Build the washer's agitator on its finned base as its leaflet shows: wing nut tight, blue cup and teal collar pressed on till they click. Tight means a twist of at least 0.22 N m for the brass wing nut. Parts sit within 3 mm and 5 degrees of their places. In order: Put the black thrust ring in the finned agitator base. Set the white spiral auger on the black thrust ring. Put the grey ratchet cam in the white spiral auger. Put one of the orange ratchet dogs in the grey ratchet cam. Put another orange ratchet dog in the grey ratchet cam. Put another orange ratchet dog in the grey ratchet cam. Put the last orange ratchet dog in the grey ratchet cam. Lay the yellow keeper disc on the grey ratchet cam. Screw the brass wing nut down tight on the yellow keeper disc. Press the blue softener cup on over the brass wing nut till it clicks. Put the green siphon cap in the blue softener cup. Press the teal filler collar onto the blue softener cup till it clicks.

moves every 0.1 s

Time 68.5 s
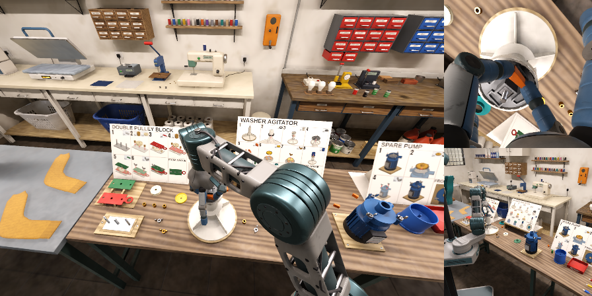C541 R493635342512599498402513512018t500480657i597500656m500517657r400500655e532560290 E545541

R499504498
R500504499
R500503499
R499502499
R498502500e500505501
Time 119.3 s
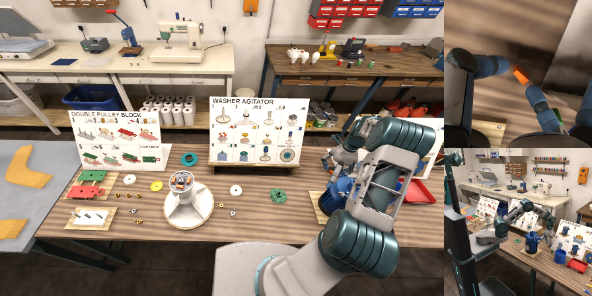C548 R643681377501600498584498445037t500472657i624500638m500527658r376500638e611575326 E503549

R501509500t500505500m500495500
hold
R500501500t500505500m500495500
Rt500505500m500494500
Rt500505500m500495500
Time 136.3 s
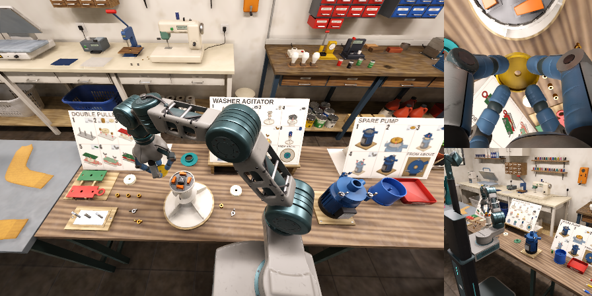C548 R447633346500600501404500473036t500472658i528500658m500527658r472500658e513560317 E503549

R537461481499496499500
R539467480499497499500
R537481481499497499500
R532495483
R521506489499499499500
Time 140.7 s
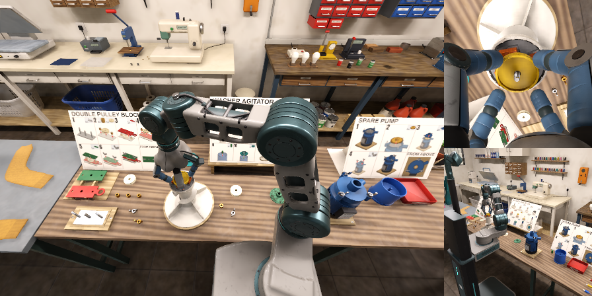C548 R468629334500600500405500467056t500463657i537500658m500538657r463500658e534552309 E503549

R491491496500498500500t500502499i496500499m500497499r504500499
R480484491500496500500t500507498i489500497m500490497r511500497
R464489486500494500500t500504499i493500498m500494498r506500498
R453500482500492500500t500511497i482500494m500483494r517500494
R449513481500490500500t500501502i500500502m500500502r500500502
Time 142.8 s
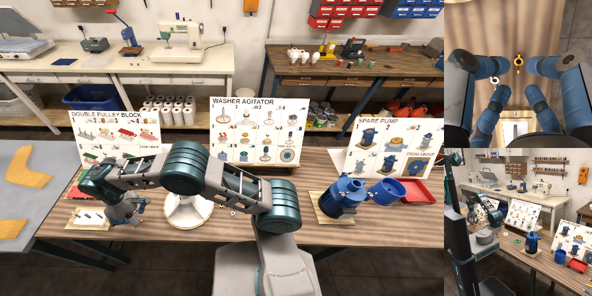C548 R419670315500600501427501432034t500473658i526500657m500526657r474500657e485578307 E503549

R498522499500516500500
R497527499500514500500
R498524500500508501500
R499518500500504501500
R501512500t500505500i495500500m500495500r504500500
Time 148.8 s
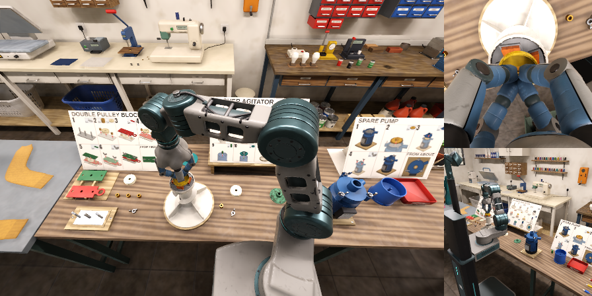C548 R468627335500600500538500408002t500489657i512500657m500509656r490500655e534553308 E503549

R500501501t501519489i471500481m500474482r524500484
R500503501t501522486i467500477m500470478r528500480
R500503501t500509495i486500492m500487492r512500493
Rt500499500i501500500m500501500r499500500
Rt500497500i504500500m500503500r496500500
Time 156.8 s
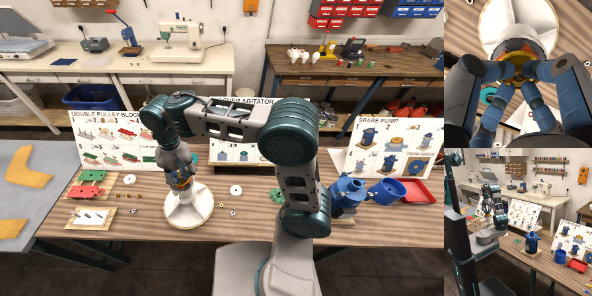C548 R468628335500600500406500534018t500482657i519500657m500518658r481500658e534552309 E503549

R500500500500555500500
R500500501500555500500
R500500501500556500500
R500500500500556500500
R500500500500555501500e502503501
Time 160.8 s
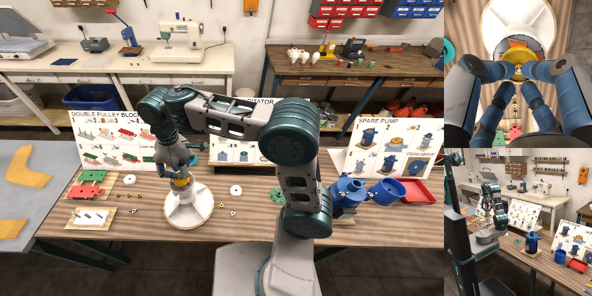C548 R468623335500600500431500428018t500482657i519500657m500518658r481500657e535552309 E503549

R500500499500447500500
R500500500500447500500
R500500500500449500500
R500505500500463500500
R500511500500479500500
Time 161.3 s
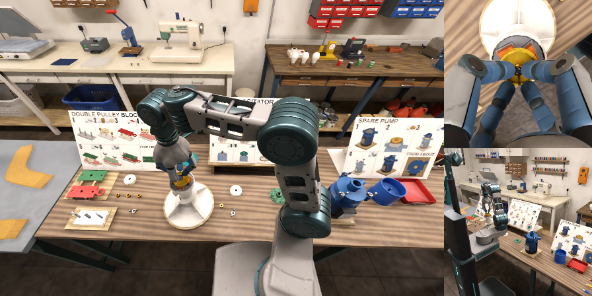C548 R468625335500600500506500400018t500482657i519500657m500518658r481500657e534552309 E503549

R500513500501491500500
R500510499501501500500
R500505499500522500500
R501501500500543500500
R501500501500554500500
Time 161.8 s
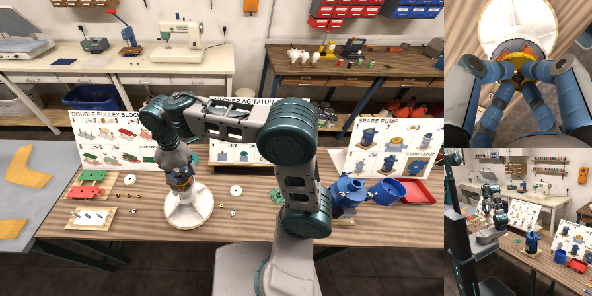C548 R468628335500600500470500405019t500482658i519500657m500519658r481500657e534552309 E503549

R500500500500556500500e501503501
R500500500500556500500
R501500501500556500500
R500500501500556500500
R500500501500555500500m500498499
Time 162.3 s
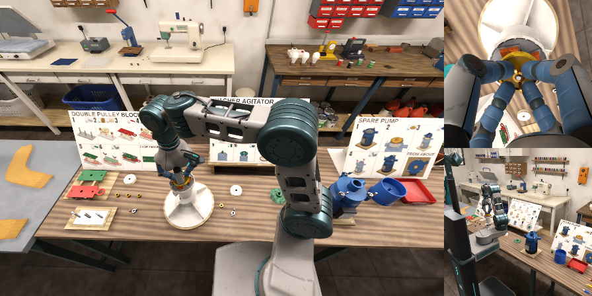C548 R468628335500600500403500477019t500482658i519500657m500519658r481500657e534553309 E503549

R500500500500555500500
R500500500500556500500
R500500501500556500500
R500500501500556501500
R500500501500556501500e502503501
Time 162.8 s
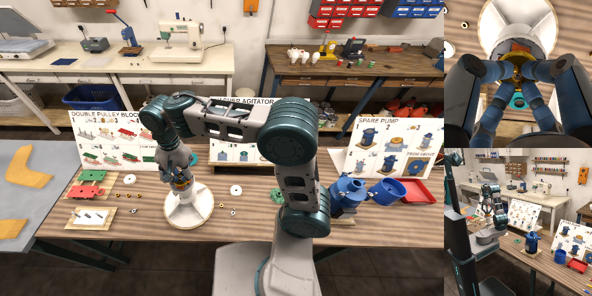C548 R468628335500600500429500571019t500481658i519500657m500519657r481500657e534552309 E503549

R501499501500555500500
R501499500500555500500
R500500499499556500500
R500500499500556500500
R500500500500555500500
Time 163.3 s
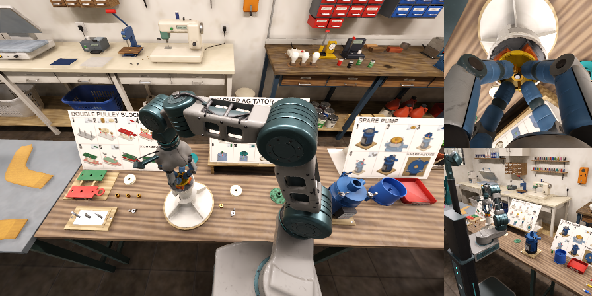C548 R468628335500600500523500597019t500481658i519500657m500519657r481500657e534553309 E503549

R500500500500555500500t500501499
R500500500500556501500
R499500500500556500500
R499499500500556500500e501502501
R500499501500556500500
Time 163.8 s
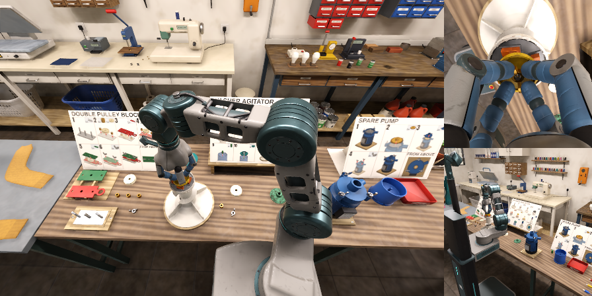C548 R468628335500600500595500531018t500482657i519500657m500519657r481500657e534553309 E503549

R501499500500552500500
R500500500500533500500t500501500
hold
hold
R501500500500500500500
hold
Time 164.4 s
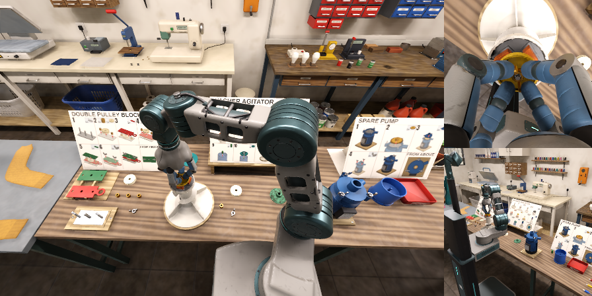C548 R468628335500600500600500492018t500481658i519500657m500518657r481500657e534553309 E503549

hold
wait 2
R500491500500494500500
R501483500500486500500t500502499
R500486500500471500500m500501500
R500494500500456500500t500501500
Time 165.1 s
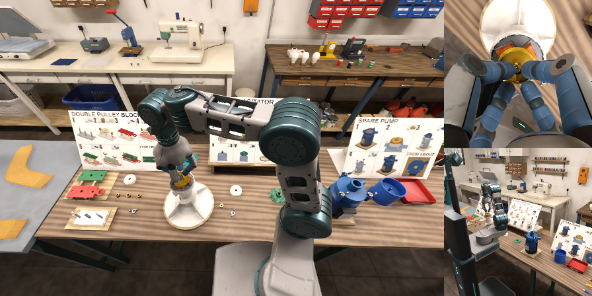C548 R468623335500600500599500514017t500483657i519500657m500518657r481500657e535552309 E503549

R499499500500448500500t500499500m500501500
R500500500500447500500
R500500500500447500500t500499500
R500500500500446500500
R500500500500446500500e499503501
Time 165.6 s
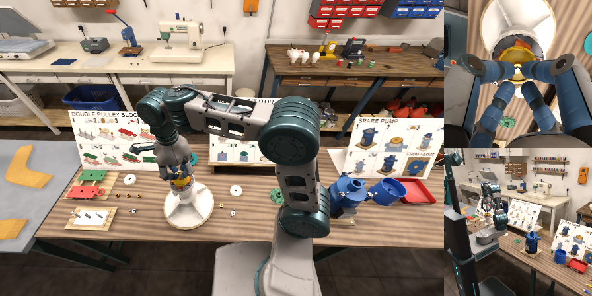C548 R468623335500600500544500590018t500482657i519500657m500519657r481500657e535552308 E503549

R500500500500447500500
R501501500500447500500
R500500501500447500500
R500500501500447500500
R500500500500447500500
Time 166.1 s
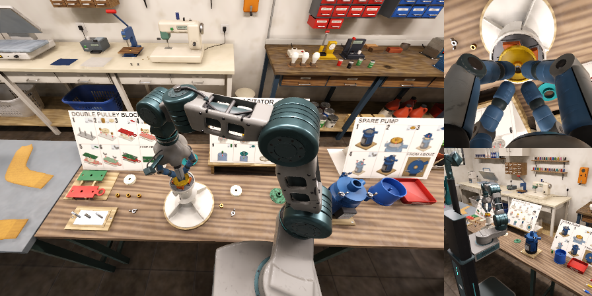C548 R468623335500600500451500587018t500482657i519500657m500519657r481500657e535552309 E503549

R500500499500447500500
R500500499500447500500
R500500500500446500500
R500500500500446500500
R500500499500447500500e500503501
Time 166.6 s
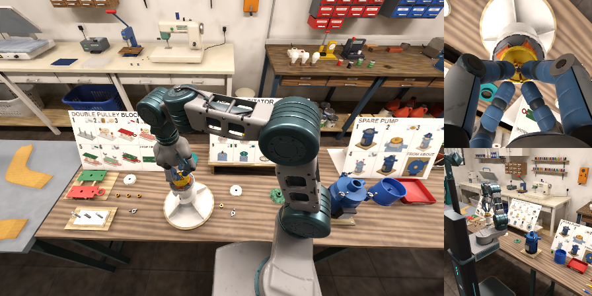C548 R468623335500600500400500507018t500482657i519500657m500519657r481500657e535552309 E503549

R500500499500447500500
R500500500500447500500
R500500500500447500500
R500500500501447500500
R501499500501447500500
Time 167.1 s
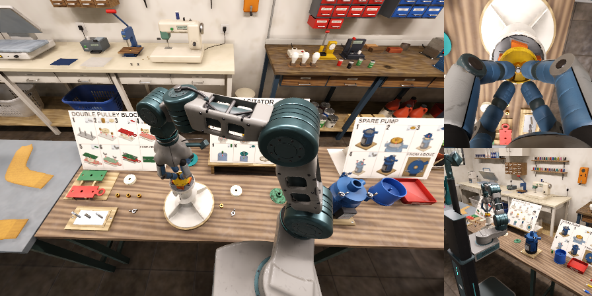C548 R468623335500600500438500421018t500482657i519500657m500519657r481500657e535552308 E503549

R500499500500446500500
R500501501500449500500
R500506500500463500500
R500511499500479500500
R500512500500491500500
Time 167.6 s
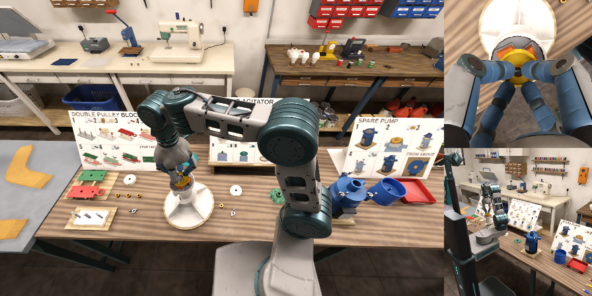C548 R468626335500600500509500400018t500482657i519500657m500519657r481500657e534553309 E503549

R500510500500501500500
R500506500500523501500
R500502500500543500500e502503500
R501500501500554500500
R501500501500556500500
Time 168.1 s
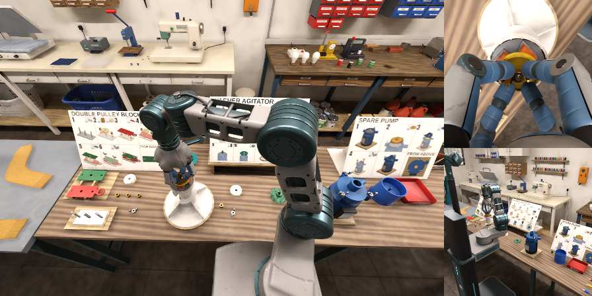C548 R468628335500600500460500408018t500482657i519500657m500519657r481500657e534553309 E503549

R500500500500556500500r501500500
R500500500500556500500
R501499501500556500500
R500499501500556500500i499500500
R500500500499555500500r501500500
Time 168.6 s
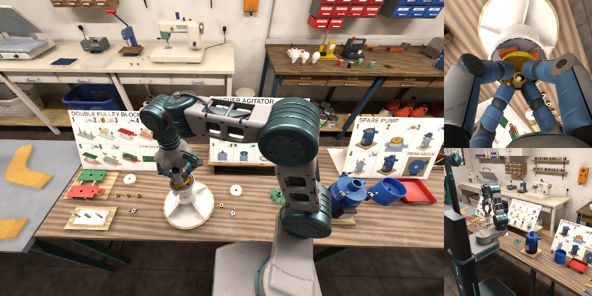C548 R468628335500600500401500487018t500482657i519500658m500519657r481500657e534552309 E503549

R500500500499555500500
R500500500500556500500
R500500500500556500500i498500500
R500500500500556500500e501505501
R500500500500556500500
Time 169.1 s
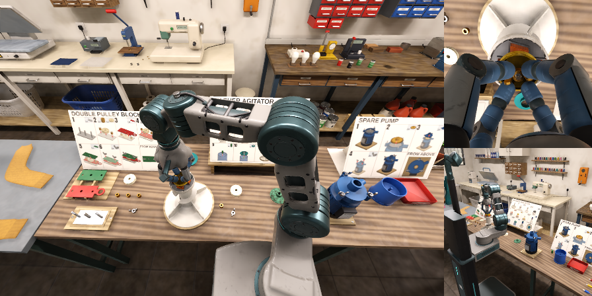C548 R468628335500600500437500578018t500482657i519500658m500519657r481500658e535552309 E503549

R501500500500556500500
R500500500500555500500i498500499
R500500501500555500500
R500500501500556500500
R500500501500556500500
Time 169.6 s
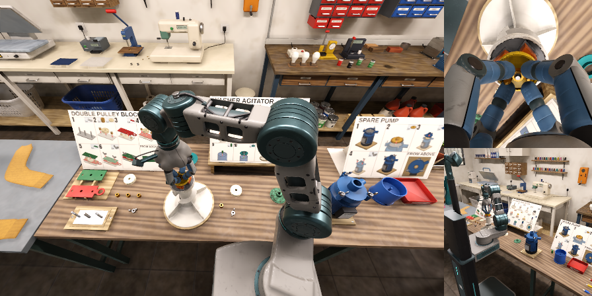C548 R468628335500600500533500594018t500482657i518500658m500519657r481500658e534552309 E503549

R501499500500556501500
R501499500500556501500i499500499
R501499501500556500500
R500500501500556500500e500503501
R500500500500552500500
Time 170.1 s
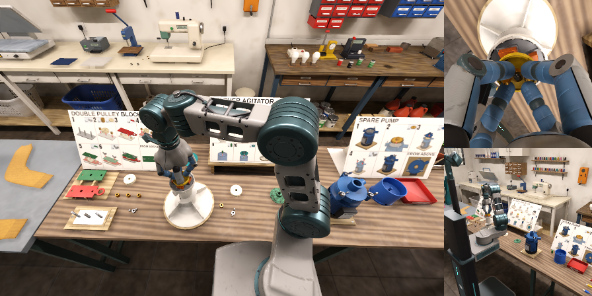C548 R468628335500600500598500520018t500482657i518500657m500519657r481500658e535552309 E503549

R501500500500533500500
hold
R500500500
Rr501500499
R500499500500499500500
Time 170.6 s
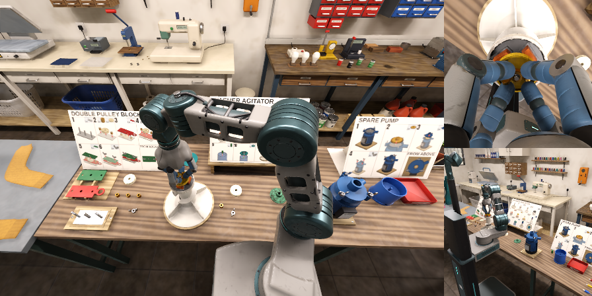C548 R468628335500600500600500492018t500482657i518500657m500519657r481500658e534553309 E503549

R500491500500495500500
R500483500500487500500i500500501
R500487500500470500500i501500500
R500495499500455500500i501500500
R500500499500448500500
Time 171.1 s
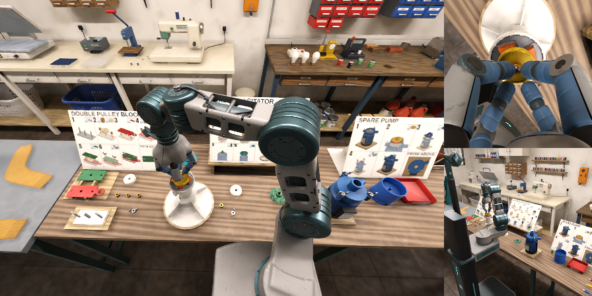C548 R468623335500600500595500532018t500482657i518500657m500519657r482500657e535552308 E503549

R500500500500447500500
R500500500500447500500
R500500500500447500500
R500500500500447500500
R500500500500447500500
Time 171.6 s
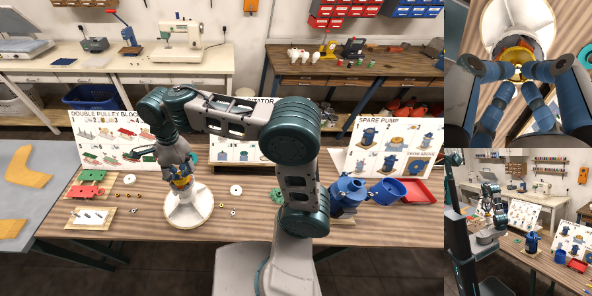C548 R468623335500600500527500596018t500482657i519500657m500519657r482500657e535552308 E503549

R500500500500447500500
R500500500500447500500
R500500500500446500500e500503501
R499500500500446500500
R500500500500447500500
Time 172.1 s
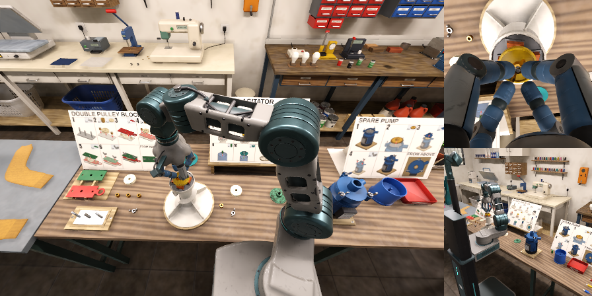C548 R468623335500600500435500576018t500482657i519500657m500519657r482500657e535553309 E503549

R500500500500447500500
R500500500500447500500
R501499499500447500500
R501499499500447500500
R500500500500447500500
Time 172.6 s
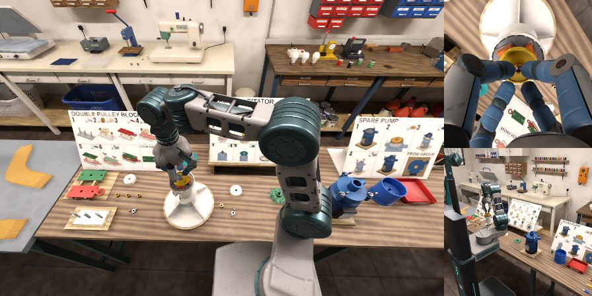C548 R468623334500600500401500488018t500482657i519500657m500519657r482500657e535552309 E503549

R500500500501447500500
R500500500501447500500
R500500499500446500500
R500500500500446500500
R500500500500447500500e501503500
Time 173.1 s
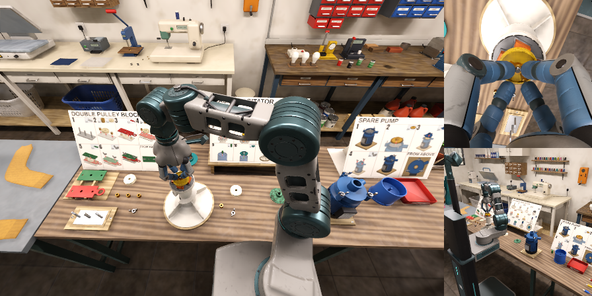C548 R468623334500600500455500411018t500482657i519500657m500519657r482500657e535552308 E503549

R500501500500450500500
R501505500500463500500
R500510500500478500500
R501512500501491500500
R501510500501501500500
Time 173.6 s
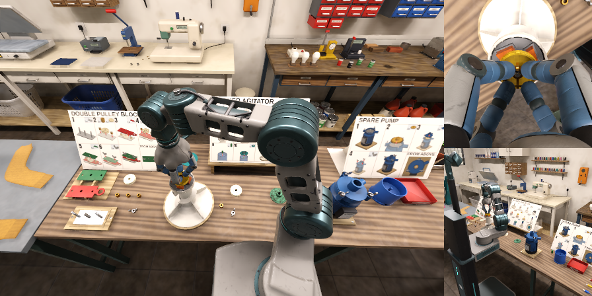C548 R468626335500600500511500401018t500482657i519500657m500519657r482500657e535553309 E503549

R500505500500523500500
R499502500500544500500
R500501500500554500500
R501500500500555500500
R500500500500556500500m500499500
